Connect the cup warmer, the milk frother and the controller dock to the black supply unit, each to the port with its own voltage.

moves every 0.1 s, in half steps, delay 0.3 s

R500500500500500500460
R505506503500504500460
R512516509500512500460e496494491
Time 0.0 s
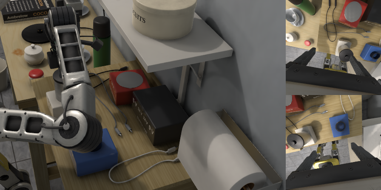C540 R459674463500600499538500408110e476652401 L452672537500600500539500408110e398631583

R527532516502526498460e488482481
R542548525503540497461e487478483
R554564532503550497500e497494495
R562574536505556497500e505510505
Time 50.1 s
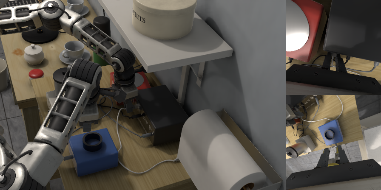C540 R474687442494597524523524406029e451658366 L502731508511599505538500408015e437659542

L498498500
hold
R502502500 L496498499500500500514
R508506502498498498500
R519514506497496495500
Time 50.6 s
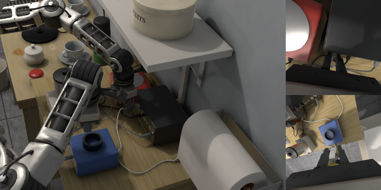C540 R474687442494597524523524406029e451658366 L502731508513599505538500408015e437658544

R541528511494492489500
R560542515491490484500 L502500500
R574552518488488481500 L498490498
R580558519486486479500e534494532 L495478497
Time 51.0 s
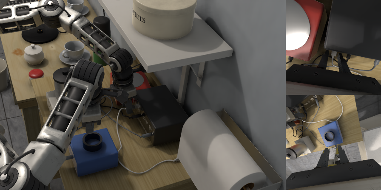C540 R475688442495597523524523406029e452658367 L502731508513599505538500408029e437658544

R582558520487486477500e532494531 L488460497
R583558522489486475500e533496536 L482446498498500502500
R583556522489486475500e533498538 L472434506494496501500
R584556520489486477500 L461434518488494499500
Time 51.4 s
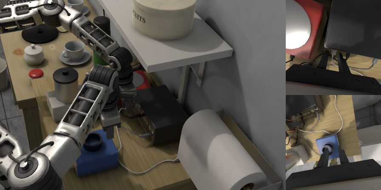C540 R491699446506599514536511407029e459657373 L501728507513599505538500408029e437657544

R584552520488488479500 L449444536484492501500e457456577
R587550525492490482500 L439460546481492502500
R590544528493492486500 L431484555479490502500
R590540528494494490500 L429502556479490502500
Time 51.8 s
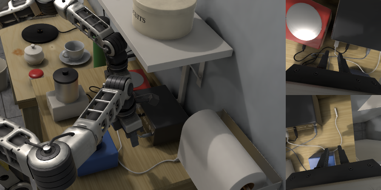C540 R506710450520598508545498411029e466656381 L497717508513599502540497408029e432648552

R586534529497496493500 L433514553481492504500
R580528527499498496500 L443520545483494503500
R572522526 L458520532487496501500
R564518524 L473516519493496503500
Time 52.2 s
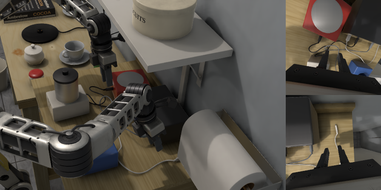C540 R525720455530595503550487415029e474659393 L483711518514598489546484413029e420644572

R550514517 L488508508
R533510509
R518504504
hold
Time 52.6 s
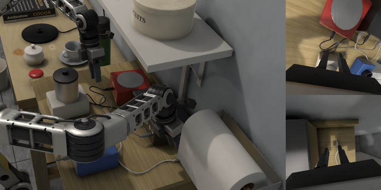C540 R541726461532595502552485416029e479663406 L473714526514597479549475417029e410647583

hold
hold
R501506494
R503514488500502498500
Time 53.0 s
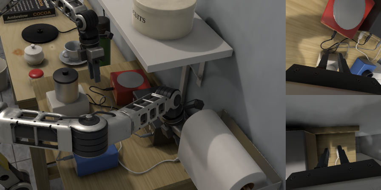C540 R547728463532595503551485416029e480664410 L472715527513597479550475417029e410647583

R503526486
R505532487500502500500e502510500
R504530491e503508505
R503522497
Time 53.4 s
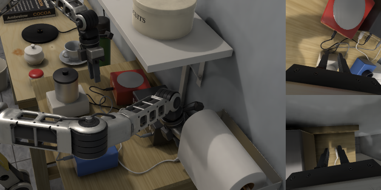C540 R548730461533594502551485415029e480665410 L472715527513597479550475417029e410647583

R500512498
hold
hold
hold
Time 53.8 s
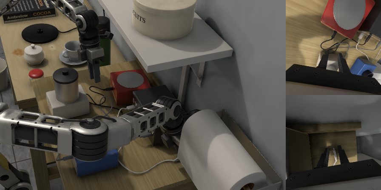C540 R548735460533595502550485415029e480667410 L472715527513597479550475417029e410647583

R500500500500500500471
hold
hold
R500502500
hold
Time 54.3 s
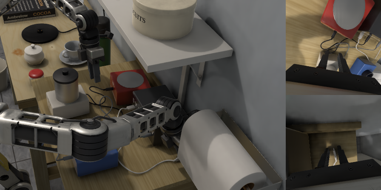C540 R548736460533594502550485415010e480667410 L472715527513597479550475417029e410647583

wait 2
R491492502
R481478502
R469458503
R458446505 L500500500498500500500
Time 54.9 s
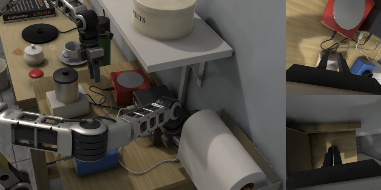C540 R548736460533594502550485415005e480667410 L472715527513597479550475417029e410647583

R453440508503502503500 L503498495497500497500
R454438513507502506500 L509496486493500494500
R454440523517504508500 L521492470488502491500
R452444531528506512500 L532490458483502486500e509508496
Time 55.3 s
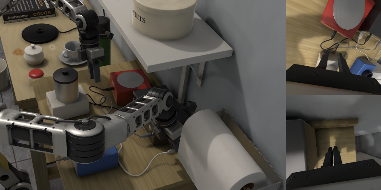C540 R541726461533594503550485415005e479663405 L472715527513597478550474417029e410647583

R456454535534506515500 L538486447477502483500e511514496
R459464536535506516500 L541482441474502480500e511516496
R457476540535506516500 L544480438472504480500
R452486541535506518500 L544480436472504480500
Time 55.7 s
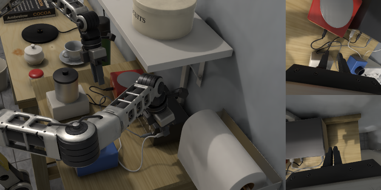C540 R531714466527595516547501412005e476658398 L477713520520593468547462420029e411649583

R450492544535506518500 L546480438472502480500
R449494546533506517500 L546482438472502478500
R450494542531506517500e492512482 L544482438472502478500
R455494537529504517500e491508484 L539482435472502480500
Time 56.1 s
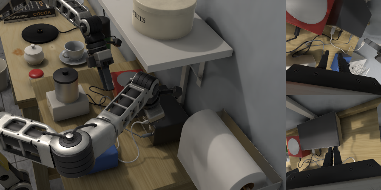C540 R522709473518591536542526413005e474660393 L485709508531582452539443428029e415654581

R467496528522502513500e494510489 L538490437477502483500
R480498518513502507500 L537500441483502486500
R490498508505500503500 L533508450488500491500
L525518460495500497500
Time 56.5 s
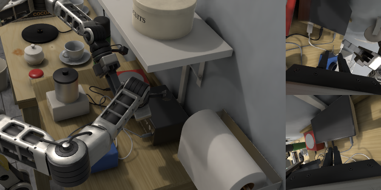C540 R511708483508581558533552422005e472663389 L496705492542563435526422443029e420661578

L518518473498500498500
L514514483
L508508491
hold
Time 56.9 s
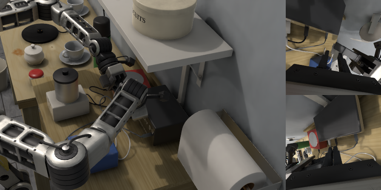C540 R509708485506579561532556424005e471664388 L502707482545556430522417448029e426667571

hold
L500500500500500500471
hold
hold
hold
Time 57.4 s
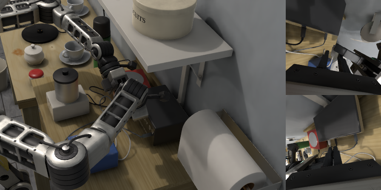C540 R509708485506579561532556424005e471664388 L504709480545555430521417448029e427669569

hold
hold
R498502502500500500524
hold
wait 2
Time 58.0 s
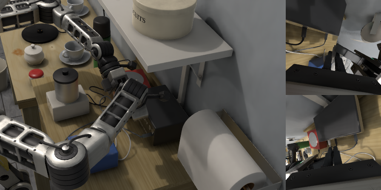C540 R509708485507579561532556424005e471664388 L504709481545556430522417448011e427669569

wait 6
R501494496 L493500503502500500500
R498486489 L481498504505500503500
R484476480500498502500 L458496505513500507500e490442508
R464466470498494502500 L429492507521498509500e481416512
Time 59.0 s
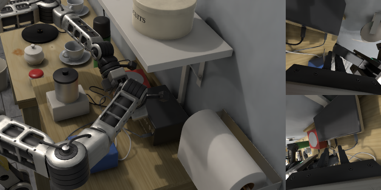C540 R509708485507579561532556424029e471664388 L504709480545556430521417448011e427669569

R439466469493488503500 L408490511528498512500e474402509
R417472478490482506500 L395490512532500515500e471402500
R403482494490478508500 L389490513534500515500
R401484513490478508500 L387490512534498515500
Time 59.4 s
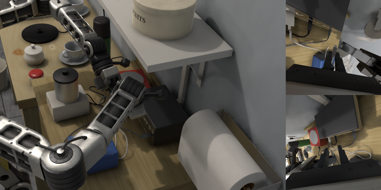C540 R505703481505580560533556424029e469663384 L495708482543563436525423441011e425658571

R401486532490478508500 L385490510534498515500
R404488545492476509500 L385488510534498515500
R409490552492476509500e528476551 L388496515535498516500e472434467
R411490552492478509500e530472560 L393508522535500518500e477444464
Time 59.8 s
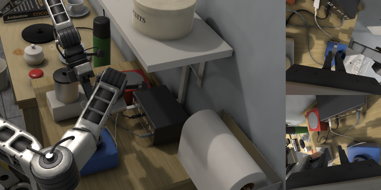C540 R489699478495583555540553425029e467660381 L475706484537578451531439427011e418638570

R414486557494478509500e530474570 L398526529535500518500
R424482568494476509500e531474584 L405546535535500518500
R439482573496478509500 L414562537534500515500
R453484574496480509500 L425568537530498515500
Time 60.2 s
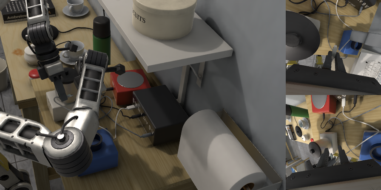C540 R466696489480586547551550430029e472655392 L448705488527593476539466414011e412624564

R468488563498484508500 L442568531522498511500
R482490543499490504500 L465570519515500507500
R491494523500494502500 L484562509
L494548501
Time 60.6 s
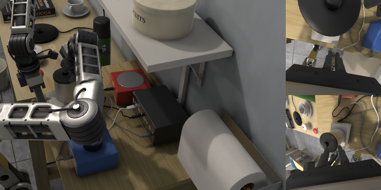C540 R452692504467586539558551437029e478651411 L429717496517599499542492410011e414620554

R500500502 L498528500
hold
Le499496494
L500500500
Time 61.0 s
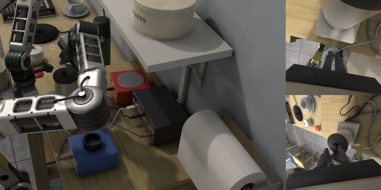C540 R450691510463586536560552439029e479651419 L424730498513599506542500409011e421624546

hold
hold
R500510500 L501500506
R500520500 L503500513
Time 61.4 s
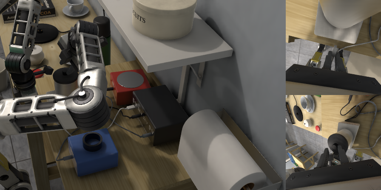C540 R450691510463586536560552439029e479651419 L424731498513599506542499409011e422624545

R500522500 L505498515
R502518500 L508498512
R500516498 L510498508
R500518498 L513500507
